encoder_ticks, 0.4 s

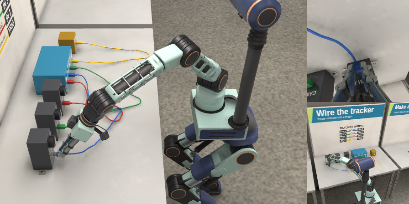R joints -52 38 -18 70 -13 47 46, 632 382 925, 55 -1 -83, 0 100 -1, 15. Torso joints 191. Base. Camera 365 1360 1988, -4 -76 -65, -100 4 2
1461,2486,1839,2845,1898,2588,2577,15,191,0,0,2048

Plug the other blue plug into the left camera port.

1477,2504,1844,2816,1904,2594,2565,0,191,0,0,2048
